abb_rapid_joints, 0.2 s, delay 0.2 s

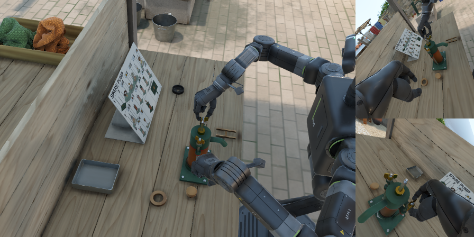R joints 84 41 -76 111 64 -65 48, 493 -60 1009, 0 16 -99, 89 45 8, 11, tips 13 28 124, 15 64 125, 6 44 74, -10 40 66, -21 39 60. L joints 88 71 -63 100 112 -76 -28, 450 301 1105, 4 -7 -100, -53 85 -9, 9, tips 16 -29 125, 15 -63 125, 6 -44 74, -10 -40 66, -21 -39 59. Torso joints 294. Base. Camera 492 947 2000, 7 -70 -71, -99 -16 6
T_ROB_R: MoveAbsJ [83.7,41.0,-75.8,111.0,63.6,-64.8,47.7], vmax, fine, tool0;
T_ROB_R: g_MoveTo 10.9;
T_ROB_R: Set_thumb [12.6,27.9,124.5];
T_ROB_R: Set_index [15.4,64.0,125.2];
T_ROB_R: Set_middle [6.2,43.5,74.1];
T_ROB_R: Set_ring [-9.9,40.4,65.7];
T_ROB_R: Set_little [-21.4,39.2,59.8];
T_ROB_L: MoveAbsJ [87.8,71.3,-62.8,99.9,112.3,-75.6,-27.6], vmax, fine, tool0;
T_ROB_L: g_MoveTo 9.1;
T_ROB_L: Set_thumb [15.5,-29.5,124.8];
T_ROB_L: Set_index [15.2,-63.4,125.2];
T_ROB_L: Set_middle [6.1,-43.7,74.4];
T_ROB_L: Set_ring [-9.8,-40.2,66.1];
T_ROB_L: Set_little [-21.0,-38.9,59.3];
Set_torso [293.8];
Set_base [0.0,0.0,0.0];

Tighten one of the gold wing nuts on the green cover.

T_ROB_R: MoveAbsJ [85.3,38.2,-77.0,112.4,57.8,-73.6,64.7], vmax, fine, tool0;
T_ROB_R: g_MoveTo 0.0;
T_ROB_R: Set_thumb [15.3,37.4,122.4];
T_ROB_R: Set_index [15.9,56.5,123.1];
T_ROB_R: Set_middle [6.2,43.7,69.5];
T_ROB_R: Set_ring [-9.9,40.4,60.9];
T_ROB_R: Set_little [-20.4,40.2,55.1];
T_ROB_L: MoveAbsJ [87.9,71.2,-62.8,99.9,112.3,-75.7,-27.5], vmax, fine, tool0;
T_ROB_L: g_MoveTo 8.9;
T_ROB_L: Set_thumb [16.2,-29.3,124.7];
T_ROB_L: Set_index [15.1,-63.5,125.4];
T_ROB_L: Set_middle [6.5,-43.6,73.9];
T_ROB_L: Set_ring [-9.9,-40.4,65.4];
T_ROB_L: Set_little [-21.5,-39.0,58.7];
Set_base [0.0,0.1,0.0];
